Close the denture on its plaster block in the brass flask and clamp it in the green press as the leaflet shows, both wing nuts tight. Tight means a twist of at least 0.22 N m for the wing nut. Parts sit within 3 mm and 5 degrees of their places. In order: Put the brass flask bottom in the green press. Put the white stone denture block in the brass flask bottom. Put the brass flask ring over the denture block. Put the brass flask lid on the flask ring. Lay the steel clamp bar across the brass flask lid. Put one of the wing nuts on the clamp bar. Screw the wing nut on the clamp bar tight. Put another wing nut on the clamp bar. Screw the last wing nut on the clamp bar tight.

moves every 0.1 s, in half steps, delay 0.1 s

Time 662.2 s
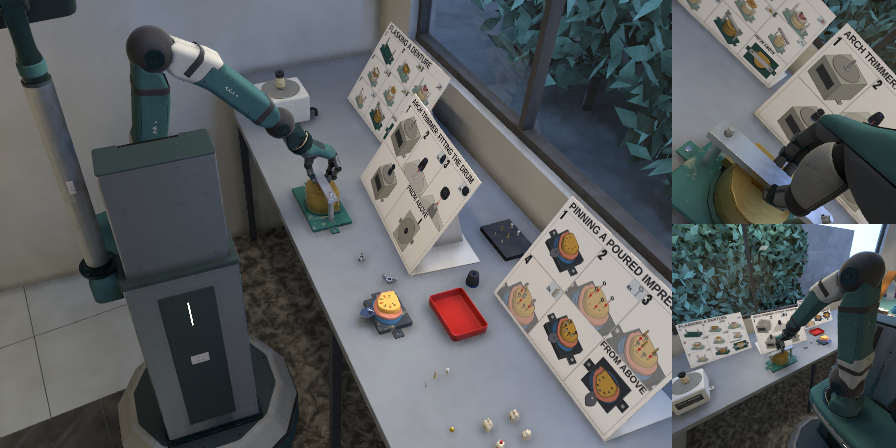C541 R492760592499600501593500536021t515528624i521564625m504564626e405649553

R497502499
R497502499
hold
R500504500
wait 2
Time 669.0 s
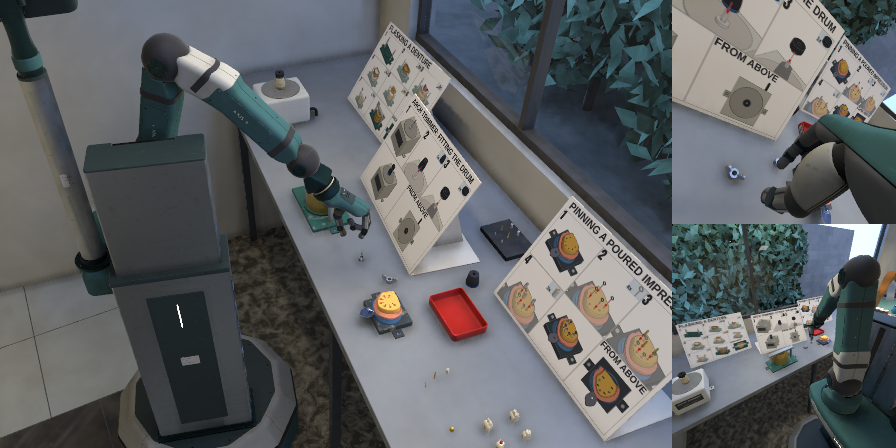C541 R512757533500600500598500482016t515525625i516568626m506543574e415650547

R519530521500494500500
R522538524500494500500
R520546520500494500500
R517550517
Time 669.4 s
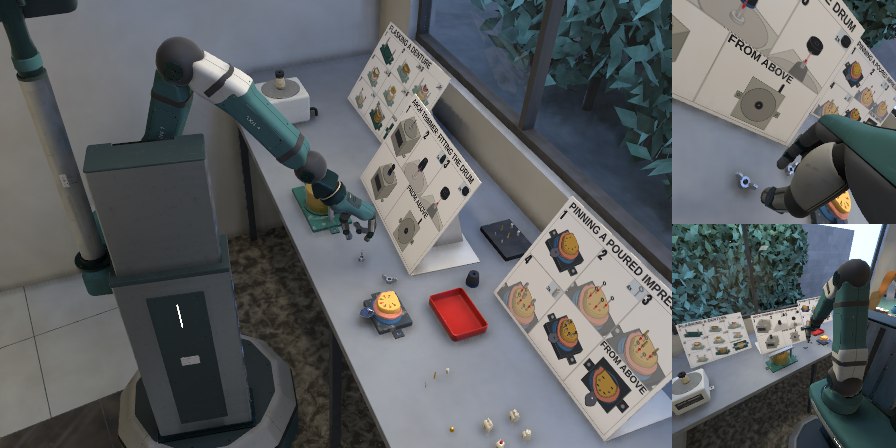C541 R516764537500600500599500486016t515525625i516568626m506543574e422652547

R513550512
R509550507500498500500
R505544502
R503536501
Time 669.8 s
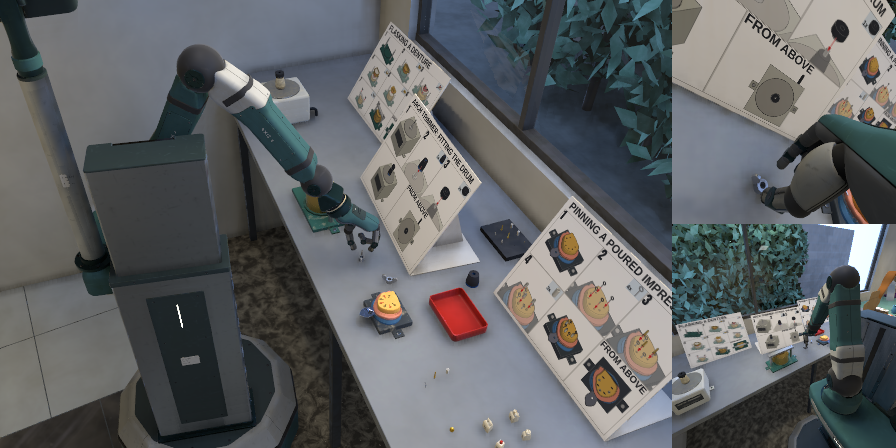C541 R519775539499600500599501488016t515525625i516568626m506543574e432655546

R500520500
hold
hold
hold
R498502501499500498500
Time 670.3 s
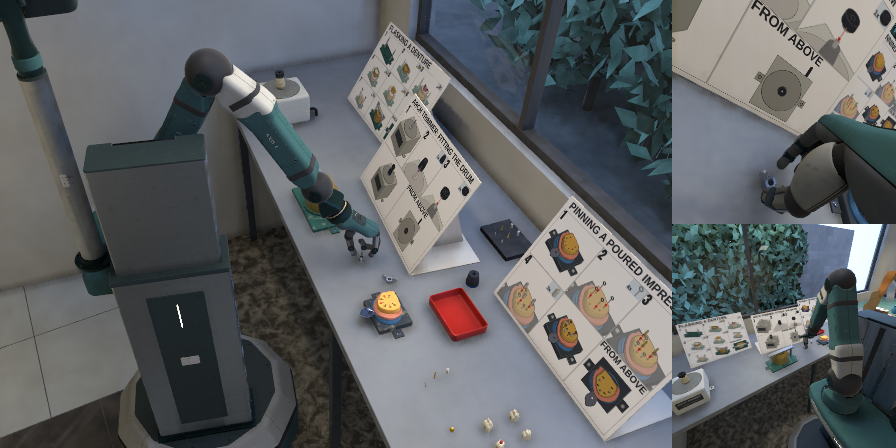C541 R519779539500600500599500488016t515525625i516568626m506543574e436657545

R496504501500500496500
R496506501500500496500
R496508500
R497510499499500498500
